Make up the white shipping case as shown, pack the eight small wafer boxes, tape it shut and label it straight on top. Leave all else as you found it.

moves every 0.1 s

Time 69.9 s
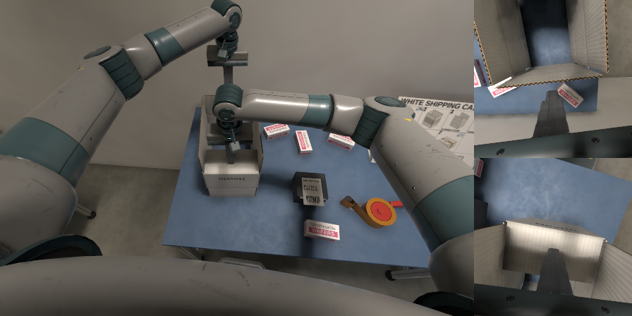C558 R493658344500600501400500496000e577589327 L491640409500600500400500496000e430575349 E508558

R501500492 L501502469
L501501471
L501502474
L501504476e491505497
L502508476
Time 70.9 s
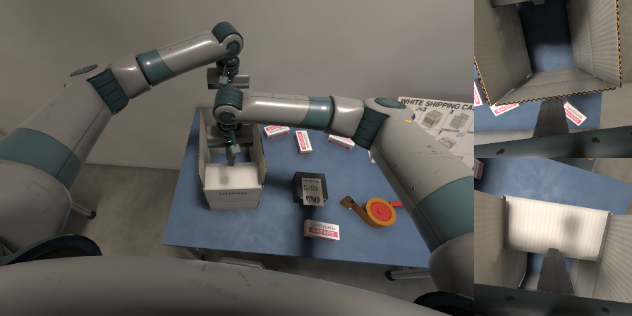C558 R494659343500600500400500496000e577590327 L492647390500600501400500496000e419584345 E508558

L501520489
L500522490
L500522493
L500521495
L500515497
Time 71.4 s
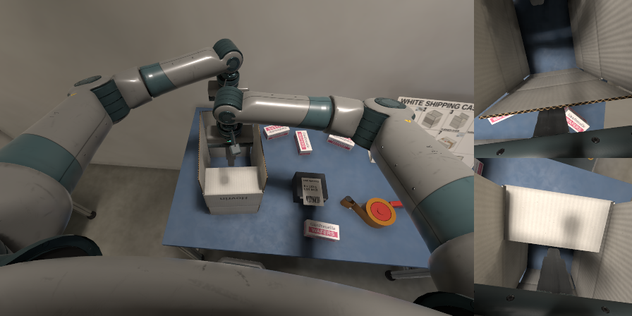C558 R494659343500600500400500496000e577590327 L492657387500600500400500496000e419589343 E508558

L501507499
hold
hold
hold
R501485496 L499496501
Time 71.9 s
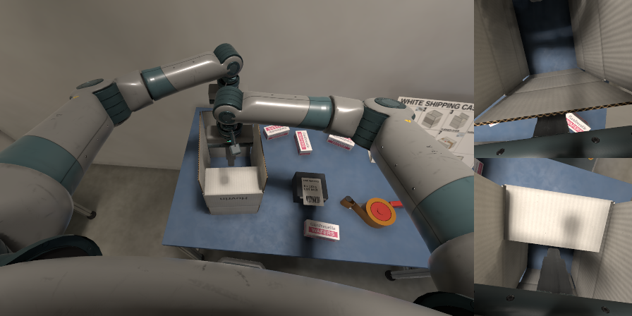C558 R494659343500600500400500496000e577590327 L492659387500600500400500496000e419590342 E508558

R502474491 L498492503
R503475477 L498482503
R504487460 L500474501
R504496447 L501467499e501483507
R504500441 L502466498
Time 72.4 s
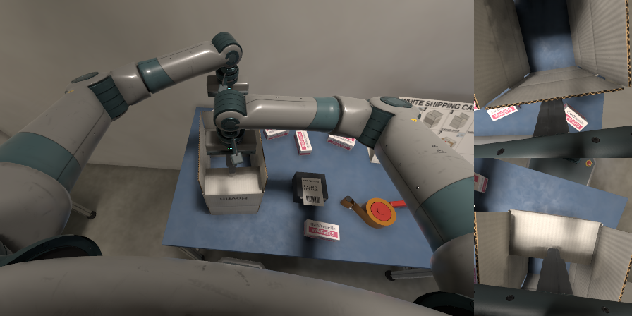C558 R495652333499600501400499496000e579589326 L491652388500600500400500496000e418587343 E508558

R504501439 L501466498
R503503441e499514495 L501469498
R503508454 L501478499
R503517468
R503529482
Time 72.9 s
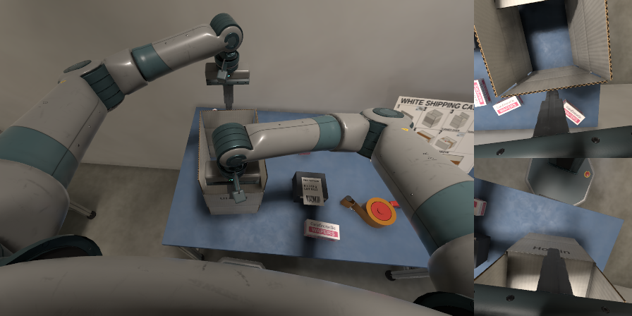C558 R496655311500600501400500497000e579595324 L491640388500600500400500496000e418581346 E508558

R503537491
R502530496
R501517498
L500498498
hold
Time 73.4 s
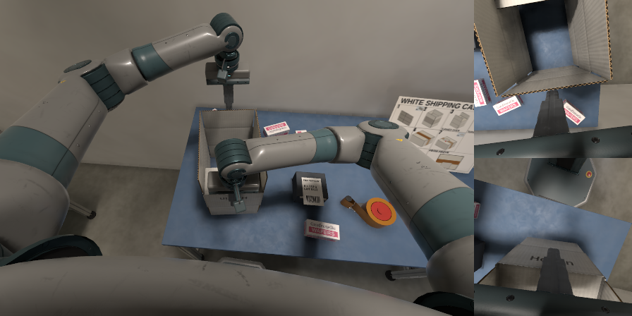C558 R496664310500600500400500497000e580601321 L491640388500600500400500496000e418581345 E508558

hold
hold
R500499503 L501499496
R499498506 L501500493
R499498508 L501500490
R499498508 L501500489
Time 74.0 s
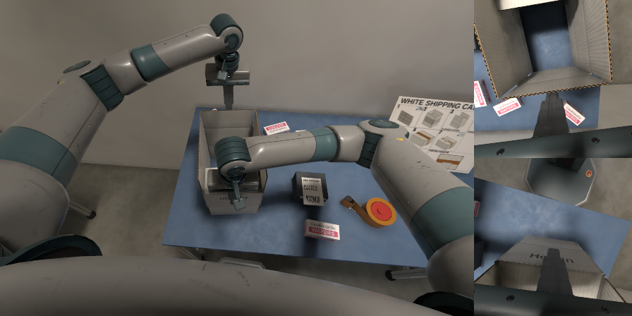C558 R496664311500600500400500496000e580600321 L491640387500600500400500496000e417581345 E508558

R500499508 L501500490
R500499510 L501502491
R501499513 L501504492
R500498515 L501506493
R500498517 L500509494
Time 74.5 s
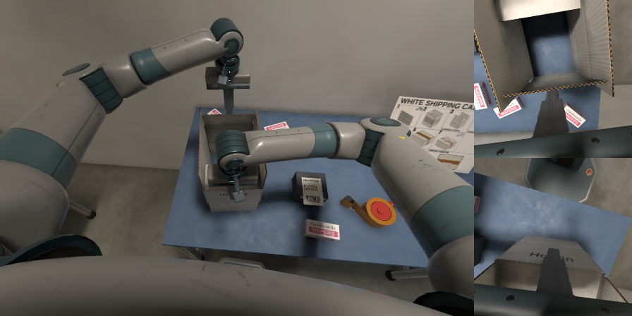C558 R496664316500600500400500496000e580599322 L492641384500600501400500496000e417582345 E508558

R500498517 L500511495
R500498518 L500514497
R500498518 L500516498
R500498517 L500518499
R500499516 L499520501
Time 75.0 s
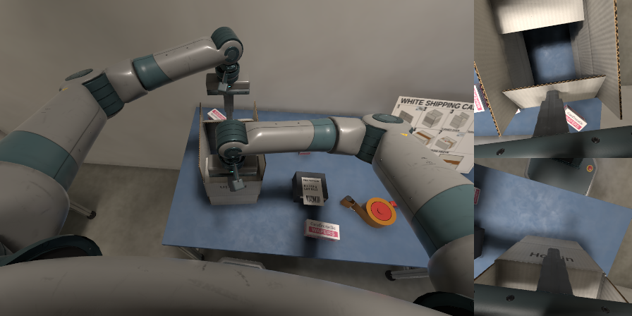C558 R495664323500600500400500496000e580598323 L492647384500600501400500496000e417585344 E508558

R500499515 L499521503e505507498
R500499514 L500523505
R500499513 L500524507
R500500511 L500524507
L500517506
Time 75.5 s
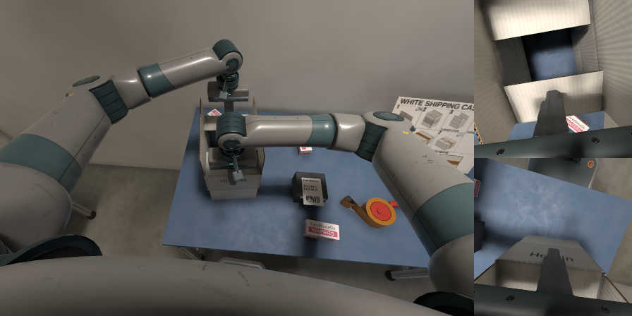C558 R495665329500600500400500497000e580596323 L491656386500600500400500496000e418589343 E508558

hold
hold
R500499499
hold
hold
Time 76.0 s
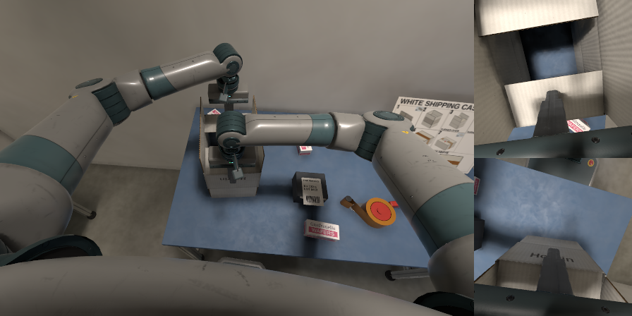C558 R495665330500600500400500496000e580596323 L491658387500600500400500496000e419590343 E508558

R500485496
R500471495e501483508
R499463503
R499467515
R498478524
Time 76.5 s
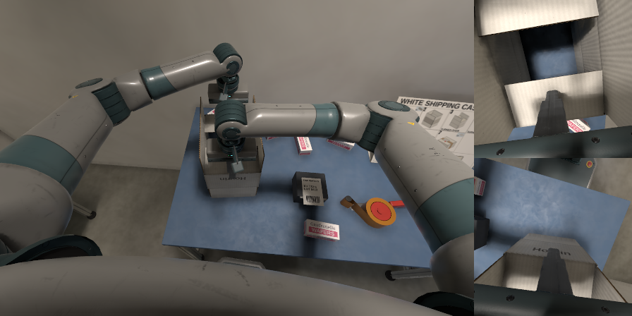C558 R495655331499600501400500496000e579590326 L491658387500600500400500496000e419590343 E508558

R499489528
R500497529
R501501529
R501510525
R500518518
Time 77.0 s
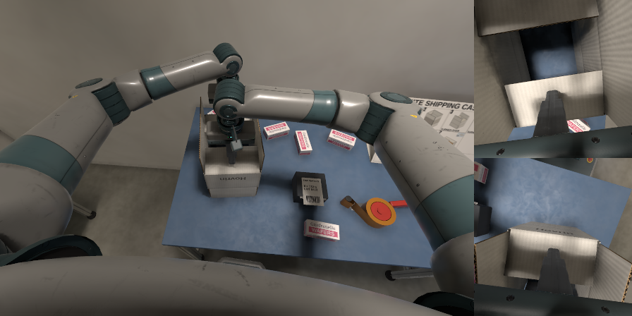C558 R494653343500600500400500496000e578587328 L491658387500600500400500496000e419590342 E508558

R500517510
R500510504
hold
hold
hold
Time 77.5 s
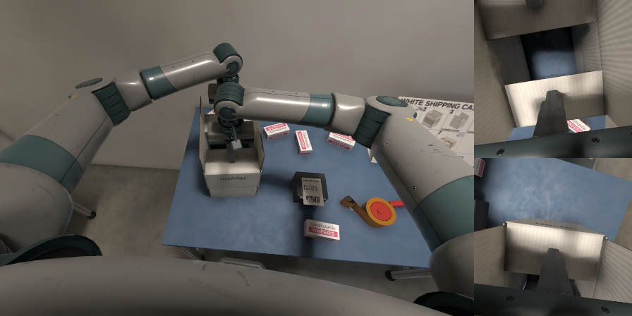C558 R494658345500600500400500496000e577589327 L491658387500600500400500496000e419590342 E508558

R501505503 L500504497
R501510507 L499508496
R501515508 L499514493
R500517507 L499517492
R500518506 L500521492
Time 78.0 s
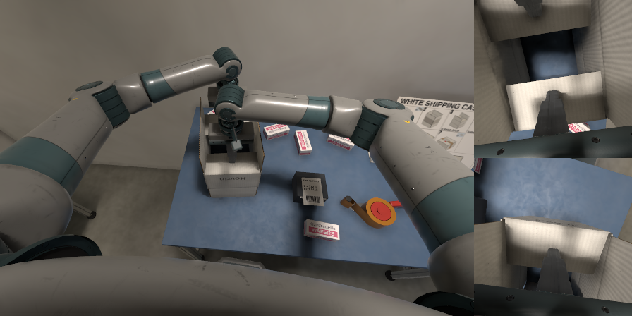C558 R494661347500600500400500496000e577591327 L491661386500600501400500496000e418592342 E508558

R500519504 L500523494
R500520500 L500524498
R500521496 L500524501
R500520492e500509496 L500521505
R501519489 L499518509
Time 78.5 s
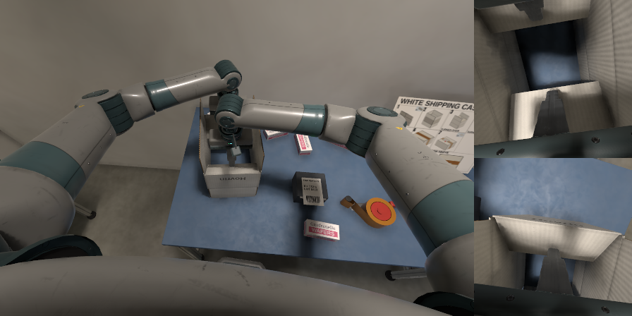C558 R494669348500600500400500496000e576595325 L491670385500600500400500496000e419596340 E508558

R501516486 L499515512
R501513485 L499513513
R500507488 L500508510
R500503493
hold
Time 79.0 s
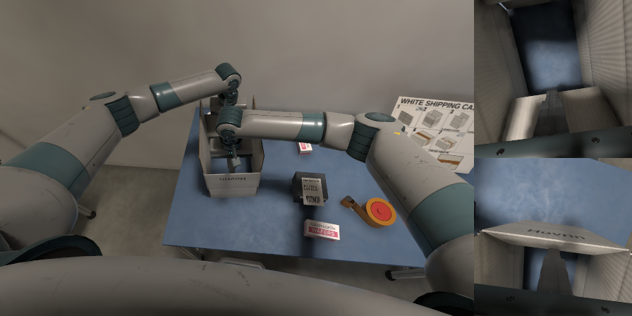C558 R494675344500600501400500496000e576598323 L491675390500600500400500496000e422597340 E508558

hold
hold
R501501495 L500500503e505496503
R501502491 L500502506
R501503488 L501502510
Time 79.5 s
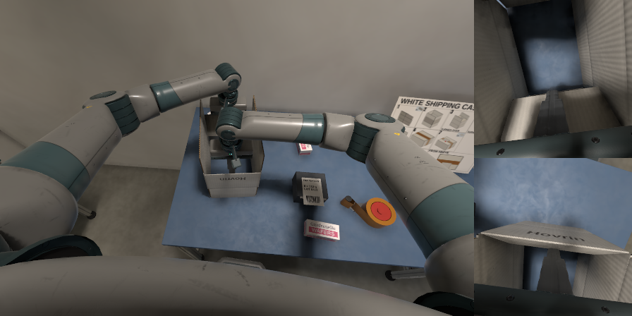C558 R494675343500600501400500496000e577598323 L491676391500600500400500496000e423597340 E508558

R501503488 L501502510
R501502491
L501500503
L501499501
hold
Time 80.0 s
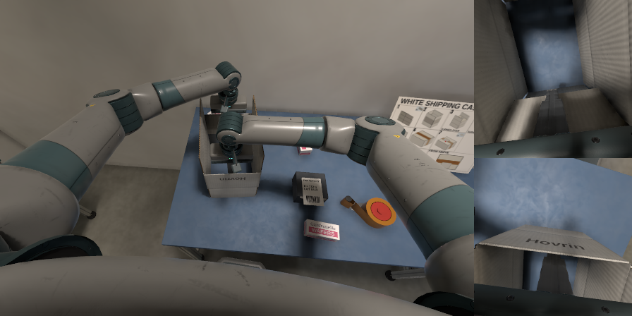C558 R494676340500600501400500497000e577599322 L491677393500600500400500496000e425596341 E508558

hold
hold
R500497505 L500497492
R499494512 L501494485
R499489517 L500489480
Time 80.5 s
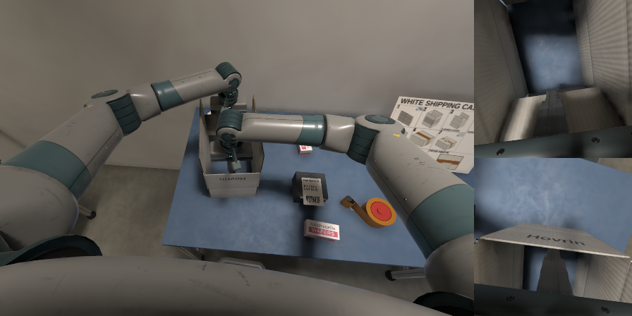C558 R494675343500600501400500496000e577599323 L491676391500600500400500496000e423596340 E508558

R499485517 L500484480
R500480514 L499480483
R501475511 L500476487
R501473505 L501473492
R501472500 L500472497
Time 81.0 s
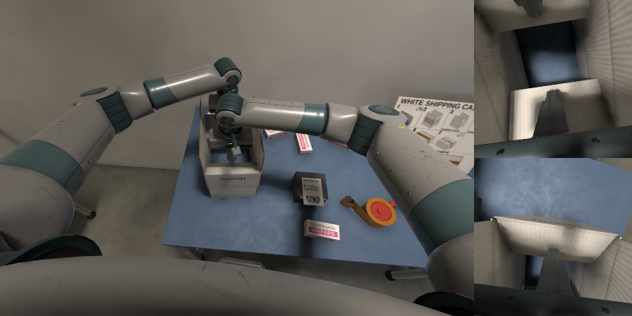C558 R494667348500600500400500496000e576594325 L491667386500600501400500496000e419595340 E508558

R501474495 L500472502
R501475491e503486505 L500474505
R501475489 L501473508
R501472489 L501471509
R501471489 L501470510
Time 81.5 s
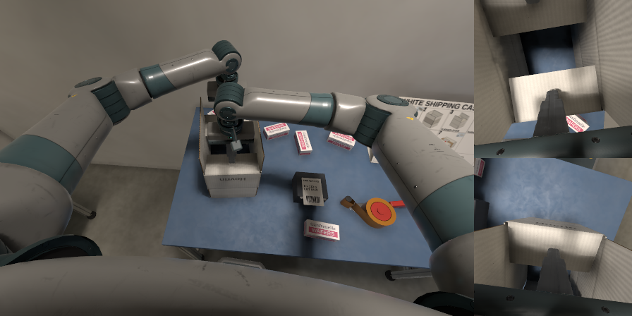C558 R494656344500600501400500496000e577588327 L491656389500600500400500496000e419589342 E508558

R501472488 L501472510
R501480491 L500480507
hold
R500496497
L501498499
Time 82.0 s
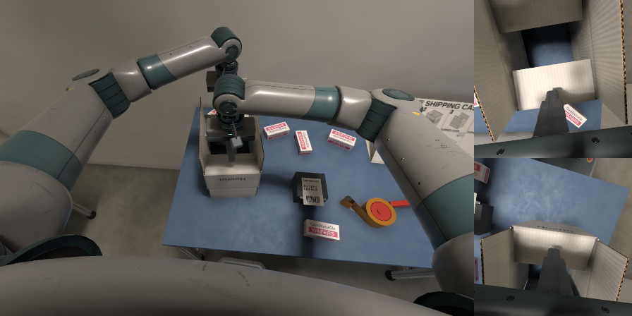C558 R494650342500600501400500497000e578585328 L491650391500600500400500496000e420585344 E508558

hold
hold
R502479499500498500500 L498479497500499500500e499487504
R504459498 L496459496500498500500
R505441498500497500500 L495441496500497500500
R507440498500497500500 L495441495499496499514
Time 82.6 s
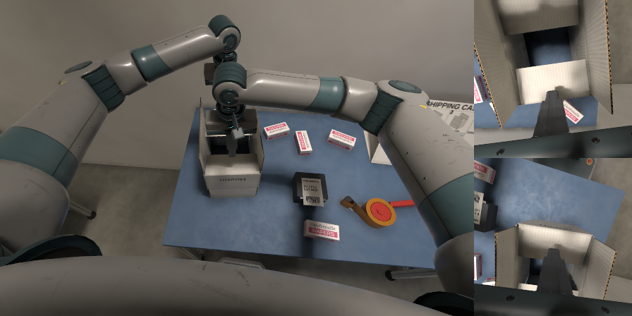C558 R495640342499600501400500495000e579580330 L490640391500600500400500494000e418580345 E508558

R517454508 L493455492496494496507
R531473520 L490474490492491492509
R542489528 L487488488490489489500
R545496531 L487493488489487488507
R544499533 L486494487488487487500
